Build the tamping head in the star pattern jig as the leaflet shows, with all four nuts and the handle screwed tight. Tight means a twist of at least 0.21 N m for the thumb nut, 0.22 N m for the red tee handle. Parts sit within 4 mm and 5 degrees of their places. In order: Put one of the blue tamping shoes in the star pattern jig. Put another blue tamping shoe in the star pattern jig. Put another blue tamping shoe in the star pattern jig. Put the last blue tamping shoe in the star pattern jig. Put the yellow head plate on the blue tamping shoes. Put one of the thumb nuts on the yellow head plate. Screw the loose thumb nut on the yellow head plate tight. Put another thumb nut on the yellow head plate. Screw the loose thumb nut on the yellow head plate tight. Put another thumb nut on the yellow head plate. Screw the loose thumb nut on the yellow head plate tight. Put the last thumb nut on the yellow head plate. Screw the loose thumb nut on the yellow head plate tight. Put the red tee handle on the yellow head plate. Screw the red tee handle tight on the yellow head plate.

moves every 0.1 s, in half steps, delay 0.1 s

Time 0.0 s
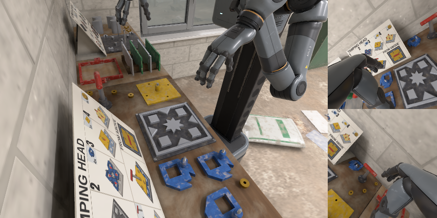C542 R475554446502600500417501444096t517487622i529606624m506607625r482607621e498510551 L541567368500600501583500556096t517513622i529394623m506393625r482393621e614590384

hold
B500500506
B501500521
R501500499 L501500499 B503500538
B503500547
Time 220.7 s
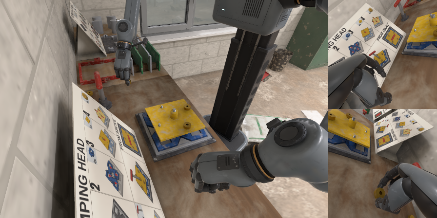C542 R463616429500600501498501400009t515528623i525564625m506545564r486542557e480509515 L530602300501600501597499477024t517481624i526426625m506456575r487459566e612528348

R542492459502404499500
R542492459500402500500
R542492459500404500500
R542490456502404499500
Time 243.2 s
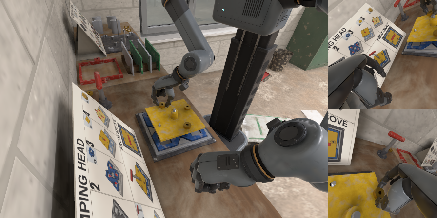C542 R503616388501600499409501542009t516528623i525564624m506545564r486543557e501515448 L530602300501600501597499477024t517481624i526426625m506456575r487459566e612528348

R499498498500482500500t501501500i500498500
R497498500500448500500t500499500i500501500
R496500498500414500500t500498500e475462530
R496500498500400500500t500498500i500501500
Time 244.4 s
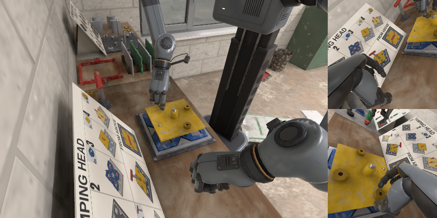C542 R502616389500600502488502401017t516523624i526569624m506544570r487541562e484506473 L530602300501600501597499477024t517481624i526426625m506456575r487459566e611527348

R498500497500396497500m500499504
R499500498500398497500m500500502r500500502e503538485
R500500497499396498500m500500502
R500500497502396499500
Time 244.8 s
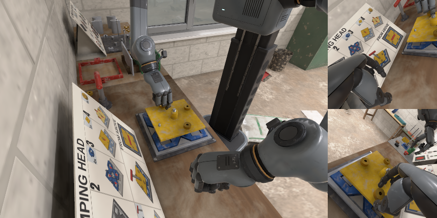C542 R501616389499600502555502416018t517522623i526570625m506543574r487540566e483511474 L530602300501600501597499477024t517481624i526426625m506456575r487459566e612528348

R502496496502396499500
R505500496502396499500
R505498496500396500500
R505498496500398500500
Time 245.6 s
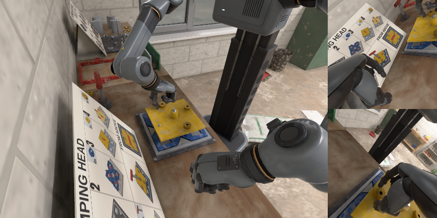C542 R501616387499600499577501564018t517522623i526570625m506543575r487540566e506534446 L530602300501600501597499477024t517481624i526426625m506456575r487459566e612528348

R507498502501396502500e541494468
R504500502500396500500
R501498502500402500500e497450490
R501498502501440502500
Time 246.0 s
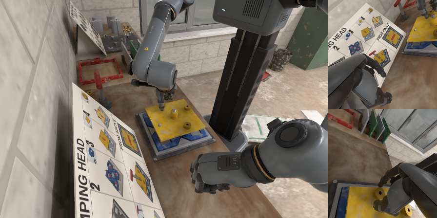C542 R502616387500600499508501600018t517522623i526571625m506543575r487540566e515532439 L530602300501600501597499477024t517481624i526426625m506456575r487459566e612528348

R502498499498480501500
hold
hold
hold
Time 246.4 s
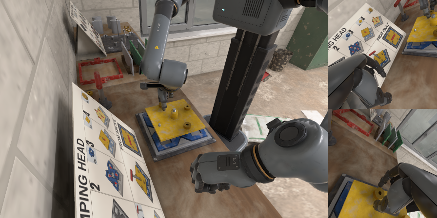C542 R502616387499600498490502600018t517522623i526571625m506543575r487540566e514527439 L530602300501600501597499477024t517481624i526426625m506456575r487459566e612528348

hold
hold
R503500500
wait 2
R500500500
hold
R500500500500502500500t500506500i500494500
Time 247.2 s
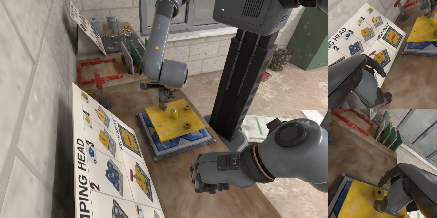C542 R502616387499600498491502600018t517522623i526571625m506543575r487540566e514527439 L530602300501600501597499477024t517481624i526426625m506456575r487459566e612528348

R500500500500506500500t500510500
R500500500500514500500t500505500i500494500
R500500500500522500500t500499500i500497499
R499500498500544500500t501505498i499490497m500500499r500500499
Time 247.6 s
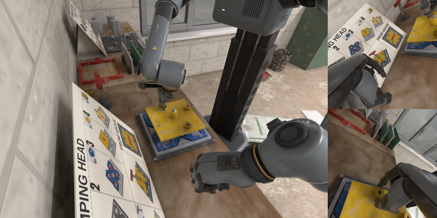C542 R502616387499600498499501600012t516527624i525567626m506543575r487540566e514529439 L530602300501600501597499477024t517481624i526426625m506456575r487459566e612528348

R500502497500576500500t502514496i499485495m500500497r500500497
R500502497500596500500t502519495i498481494
R499500498500602500500t503517495m500500497r500500497
R499500498499600498500t504517495m500500497r500500497
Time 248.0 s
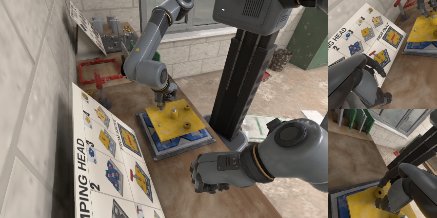C542 R502616387498600500556501583009t515528623i525564625m506543572r487540564e515538441 L530602300501600501597499477024t517481624i526426625m506456575r487459566e612528348

R498502497499600498500m500500497
R498500497500600500500t505518495m500500497r500500497
R497500500500602500500m500500497r500500497
R497500500497602500500e421470596
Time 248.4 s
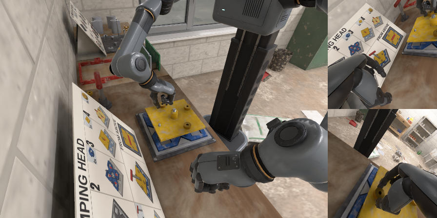C542 R501616387498600502598502521009t514528623i525563625m506544569r487540560e500536452 L530602300501600501597499477024t517481624i526426625m506456575r487459566e612528348

R497500500497602500500t506517495m500500497r500501498
R497500502497602500500
R497500502497602500500
R500502503498600501500m500501498r500501499
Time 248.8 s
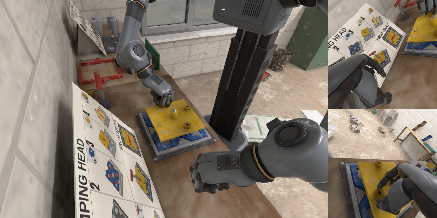C542 R501616388499600502584502445009t515528623i525564625m506544565r487541558e485530472 L530602300501600501597499477024t517481624i526426625m506456575r487459566e612528348

R500502503498600501500
R502502503500600500500
R507502502499594498500
R507502502497588500500e555372403
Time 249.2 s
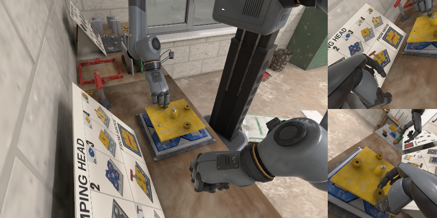C542 R501616389501600502522502403009t514527623i525563625m506545564r487542557e481516479 L530602301501600501597499477024t517481624i526426625m506456575r487459566e612528348

R504500505500576503500
R501498504502568503500t509519495i499487495r500501499e565432421
R502498503501568502500t510520495e551464445
R502500503500578503500e547480447
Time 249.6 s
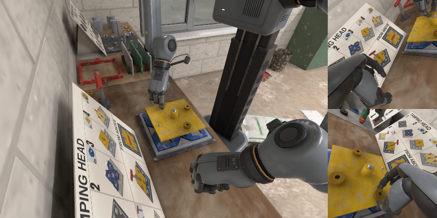C542 R502616388503600501471501404010t513527623i525561624m506545564r486542557e493495461 L530602300501600501597499477024t517481624i526426625m506456575r487459566e612528348

R504500502501590504500e533502458
R506500501502598503500t508519495i499485494e504536479
R507500502504600502500e481568495
R507500502504600502500e484582492
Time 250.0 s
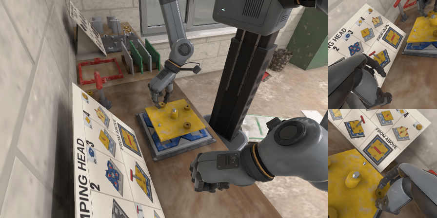C542 R502616389503600498413502451010t515527623i525563625m506545564r486543556e498496455 L530602301501600501597499477024t517481624i526426625m506456575r487459566e612528348

R507500499504600502500
R506500498501600502500
R508500497501594502500
R508500497503558500500
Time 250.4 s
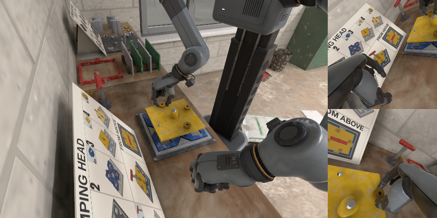C542 R503616388501600498403502526010t516528623i525563625m506545564r486543556e498511451 L531602300501600501597499477024t517481624i526426625m506456575r487459566e612527348

R505500496503518500500
hold
hold
R500500497500492500500t504513497i498486496e503490498
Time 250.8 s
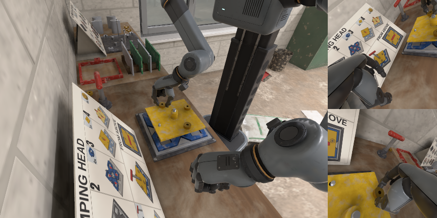C542 R503616388501600499409501542009t517529623i525564625m506545564r486543556e501516448 L530602300501600501597499477024t517481624i526426625m506456575r487459566e612527348

R500500497500480500500t501504499i499495499
R498500497500446500500t500499500i500501500
R496500495500412500500
R496500498498398501500t500498500i500501500e471456538
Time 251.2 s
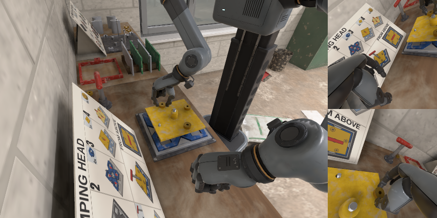C542 R503616388501600499401501515012t516527623i525566625m506545564r486543556e499512450 L531602300501600501597499477024t517481624i526426625m506456575r487459566e612528348

R497500500500394500500t500498500i500501500e461468554
R497500500500394500500t500497500i501503500
R498502501499396498500e452500578
R497500500499394498500m500499505r500498504
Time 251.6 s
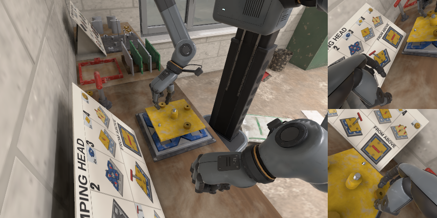C542 R503616388501600500420501440016t517524623i525568625m506545564r486543556e491506460 L531602300501600501597500477024t517481624i526426625m506456575r487459566e612528348

R497500500500394500500i500501500m500500506r500497506
R499498498500396500500i500501500m500501507r500498507
R499500498499394498500m500500506r500499506
R498500497499394498500m500499505r500500505
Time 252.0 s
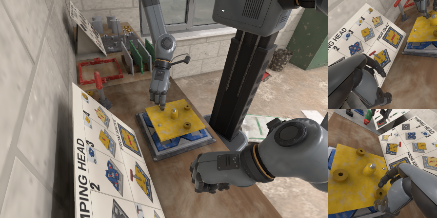C542 R502616389500600501487501401018t517523624i526570625m506545570r487540562e484506474 L530602300501600501597499477024t517481624i526426625m506456575r487459566e612528348

R499502498502396499500
R500502497502394499500e504534479
R500500497499394498500
R500502500500396500500
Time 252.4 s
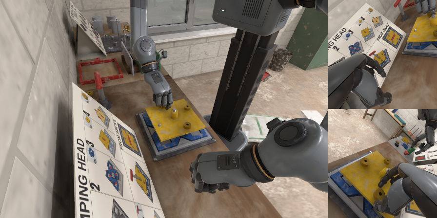C542 R501616389499600502554502416017t517523624i526570625m506543574r487540566e484512474 L530602300501600501597499477024t517481624i526426625m506456575r487459566e612528348

R502500499502396499500
R503498498502394499500
R505498496500394500500
R506500498500396500500
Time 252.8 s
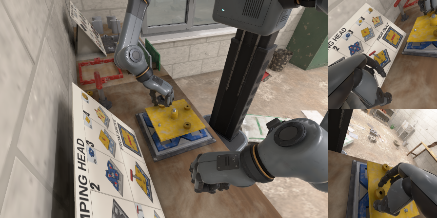C542 R500617388499600501599501490017t517523624i526570625m506543574r487540566e490521461 L530602300501600501597499477024t517481624i526426625m506456575r487459566e612528348

R506500498500394500500e578568431
R506500501501396502500
R504500502501396502500
R506498501501394502500
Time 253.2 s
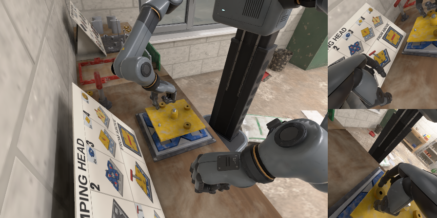C542 R501617387499600499577502564017t517523624i526570625m506543574r487540566e506534446 L530602300501600501597499477024t517481624i526426625m506456575r487459566e612528348

R506498501501394502500e545494470
R502498503501396502500
R502498503501402502500e498446491
R500496500501438502500
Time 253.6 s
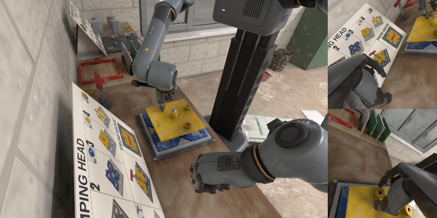C542 R502617387499600499509501600017t517523624i526570625m506543574r487540566e515532439 L530602300501600501597499477024t517481624i526426625m506456575r487459566e612528348

hold
hold
R501502502500500500500
hold
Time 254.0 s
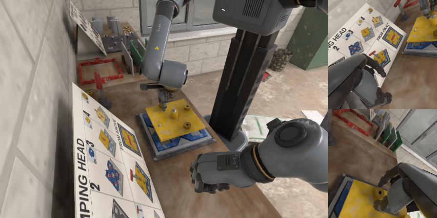C542 R502616387499600499491501600017t517523624i526570625m506543574r487540566e515528439 L530602300501600501597499477024t517481624i526426625m506456575r487459566e612528348

R500498500
Rt500503500i500497500
R502500499500504500500t500505500i499494500
R502500499500510500500
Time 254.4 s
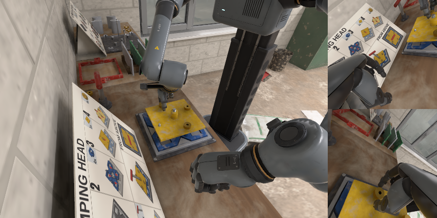C542 R502616387499600499491501600016t517524624i525569625m506543574r487540566e515528439 L530602300501600501597499477024t517481624i526426625m506456575r487459566e612528348

R500500500500518500500t500504500i500499500
R502502499499532498500i499495499
R502502499500562500500t501509498i499488497m500500498r500500498
R499500498500588500500t502514496i499482494m500500497r500500497
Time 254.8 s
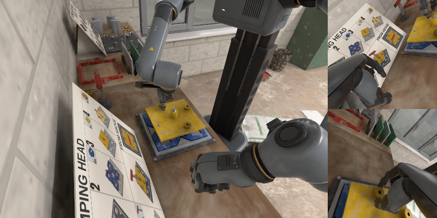C542 R502616387499600499512501599011t516527624i525567625m506543574r487540566e515531439 L530602300501600501597499477024t517481624i526426625m506456575r487459566e612528348

R498500497498598501500t503516495i499482494
R498502497500602500500t504516495m500500497r500500497
R496502498499602498500m500500497r500500497
R496500498500600500500m500500497
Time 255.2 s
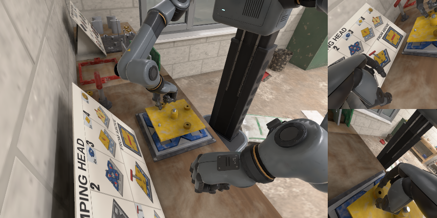C542 R501617387498600500571501571009t515528623i525564625m506543571r487540563e512539443 L530602300501600501597499477024t517481624i526426625m506456575r487459566e612528348

R497500500500602500500m500500497r500500497
R497500500497602500500
R498500501497600500500m500500497r500501497
R497500502497602500500
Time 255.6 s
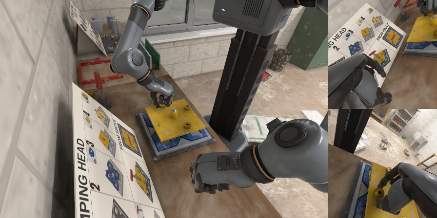C542 R501617387498600502600502491009t515528623i525564625m506543567r487540560e493534460 L530602300501600501597499477024t517481624i526426625m506456575r487459566e612528348

R497500502497602500500e453468588
R500500503497602500500t506517495m500501498r500501498
R501500504498602501500
R501500504498600501500
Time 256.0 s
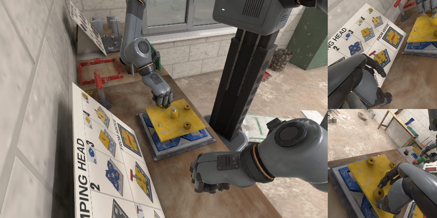C542 R501617388499600502564502423009t515528623i525563625m506544565r487542557e482527478 L530602300501600501597499477024t517481624i526426625m506456575r487459566e612528348

R505502503499596498500
R510500503499592498500
R508500504500580500500e566380397
R504500505500568503500e568418413
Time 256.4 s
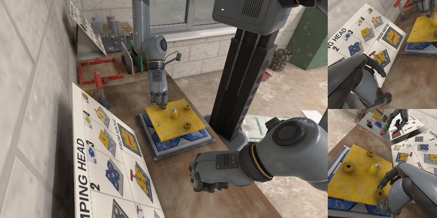C542 R502617389503600501497501400009t513527623i525562624m506544564r487542556e485505472 L530602301501600501597499477024t517481624i526426625m506456575r487459566e612528348

R504498505501562504500t509517496r500501500e553452438
R505498503501566502500e546472448
R506498501501580502500t510519495e544486452 L501500502
R506498501501592504500e525512464 L500500500
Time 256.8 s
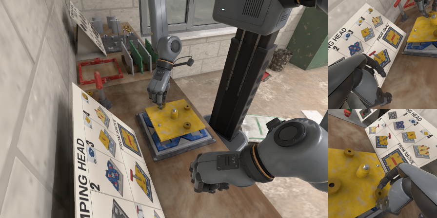C542 R502617389504600500448502415010t514527623i525562624m506544564r486543556e496494458 L530602301501600501597499477024t517481624i526426625m506456575r487459566e612528348

R508498501502598503500t509518495i499487495e496544485
R508500501502600503500e478578497
R508500501504602502500t508519495e490582487
R507500499503602500500
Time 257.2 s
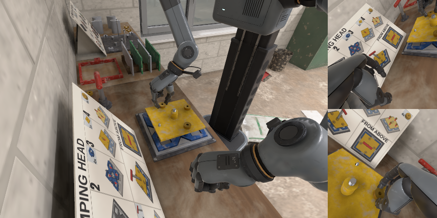C542 R502617389502600498403502475010t515527623i525563625m506544564r486543556e496503455 L530602301501600501597499477024t517481624i526426625m506456575r487459566e612528348

R509500495501600502500 L503502498
R509500495501584502500e531540465
R506500495503544500500t507517495i499484494
hold
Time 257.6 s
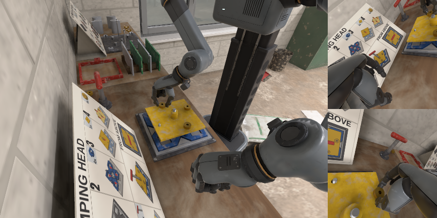C542 R503617388501600498407502537009t516529623i525564625m506544564r486543556e500514449 L531602300501600501597500477024t517481624i526426625m506456575r487459566e612528348

R502500496500500500500
hold
hold
R502500499500500500500
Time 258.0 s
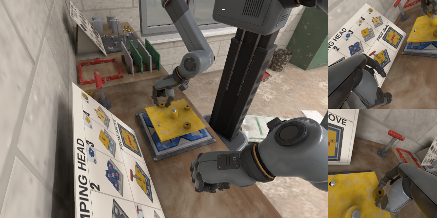C542 R503617388501600498410502543009t517529623i525565625m506544564r486543556e501515448 L531602301501600501597499477024t517481624i526426625m506456575r487459566e612528348

hold
hold
R500500497
R500500497500496500500t503511497i499487496
R500500497501490502500t501503499i500496499
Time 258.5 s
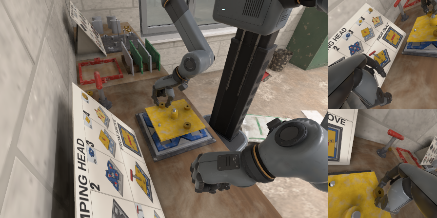C542 R503617388501600498410502544009t517529623i525565625m506544564r486543556e501515448 L530602300501600501597499477024t517481624i526426625m506456575r487459566e612528348

R499500496501476502500t500499500i500501500
R499500496500440500500t500499500i500502500
R496498495500408500500t500498500i500502500e474458531
R497498500500396500500t500498500i500501500
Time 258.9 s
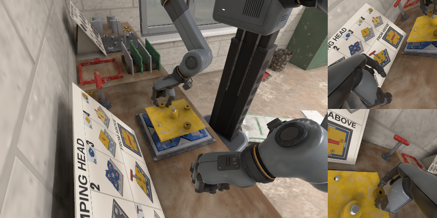C542 R503617388501600498405501531012t517527623i525567625m506544564r486543556e499513450 L531602300501600501597499477024t517481624i526426625m506456575r487459566e612528348

R497500502500394500500t500497500i500502500e459472558
R497500502500396500500i500502500
R498500501500396500500m500499503r500499502e453502576
R499500498500394500500i500501500m500500506r500499505
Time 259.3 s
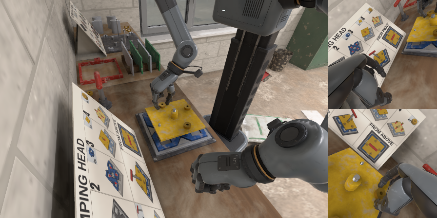C542 R503617388501600500415501447016t517524623i526569625m506544564r486543556e491506461 L531602300501600501597499477024t517481624i526426625m506456575r487459566e612528348

R497500500499392498500t500499500m500499507r500499505
R497500500499394498500m500500506r500499505
R500500500500394500500m500500504r500499505
R499500498500394500500m500500503r500499504
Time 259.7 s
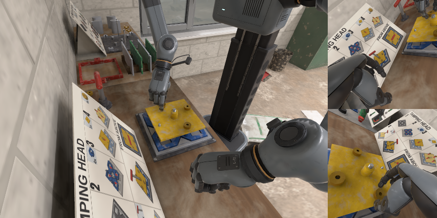C542 R502616389501600501479501402017t517523623i526570625m506543571r487542562e484507474 L530602300501600501597499477024t517481624i526426625m506456575r487459566e612528348

R500500497499396498500m500500502r500499503
R502502499500394497500e504538482
R502500499502394499500m500500501
R502500499500396500500r500500501
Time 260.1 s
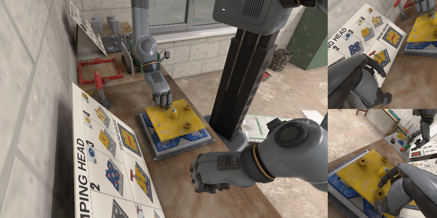C542 R501617388500600501556501417017t517523623i526570625m506543574r487540566e483512474 L530602300501600501597499477024t517481624i526426625m506456575r487459566e612528348

R503500498500394500500
R504500499500394500500
R506500498500394500500
R504500499501394502500
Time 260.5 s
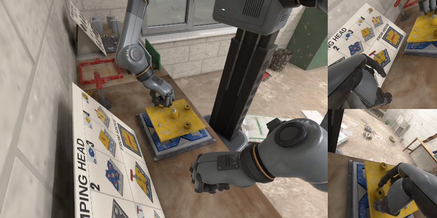C542 R501617388499600500598501482017t517523623i526570625m506543575r487540567e491522460 L530602300501600501597499477024t517481624i526426625m506456575r487459566e612527348

R506498501501394502500e581570431
R506498501503396500500
R504502505503396500500e585550446
R507500502501396502500
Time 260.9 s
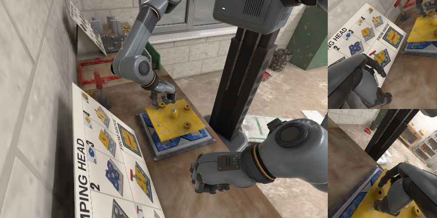C542 R501617387499600500582501558017t517523623i526570625m506543575r487540567e508535445 L530602300501600501597499477024t517481624i526426625m506456575r487459566e611527348

R504498502501394502500e534484473
R502496503501394502500
R500498503500404500500e495448491
R498498501500442500500
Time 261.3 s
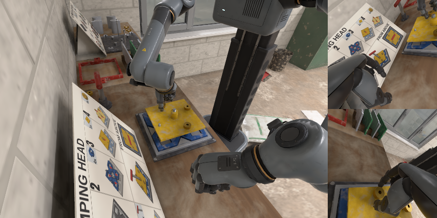C542 R502617387499600499516501599017t517523623i526570625m506543575r487540567e515532439 L531602300501600501597499477024t517481624i526426625m506456575r487459566e612528348

hold
hold
hold
R503500500500504500500t500502500i500496500
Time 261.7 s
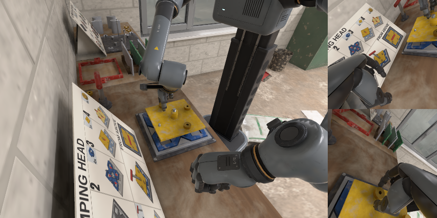C542 R502617387500600499491501600017t517523623i526570625m506543575r487540567e515528439 L530602300501600501597499477024t517481624i526426625m506456575r487459566e612528348

R503500500500510500500t500508500i500495500
R500500500500518500500t500509500i500495500
R500500500500532500500t500503501i500499500
R502500499500562500500t501501500i500495499
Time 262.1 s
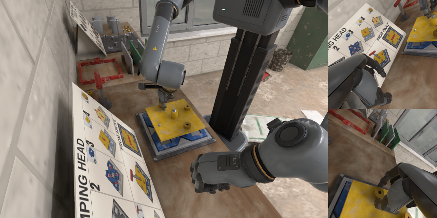C542 R502617387499600499496501600012t517527623i525567625m506543575r487540567e515530439 L530602300501600501597499477024t517481624i526426625m506456575r487459566e612528348

R500500497500588500500t502508498i499488497m500500498r500500498
R496502498500600500500t502515495i498482494m500500497r500500497
R496502498500600500500t503517495i499482494
R496502498500602500500t503519494i498481493m500500497r500500497
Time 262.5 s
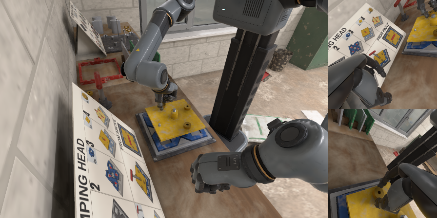C542 R502617387499600500555501583009t516528623i525564625m506544573r487540565e516539441 L531602300501600501597499477024t517481624i526426625m506456575r487459566e612528348

R496502498498602501500t505518495m500500497r500500497
R497500500497602500500i499482494m500500497
R496500501497602500500m500500497r500500497
R496500501499602498500e429474594
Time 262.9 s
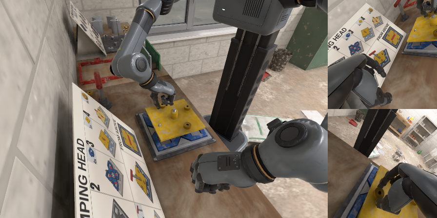C542 R501617387498600501598502520008t514528623i525563625m506544569r487540562e497535455 L530602300501600501597500477024t517481624i526426625m506456575r487459566e612528348

R497500502499602498500t507518495m500500497r500500497
R497500502497602500500
R498500504497602500500m500500497r500501498
R499502506498602501500
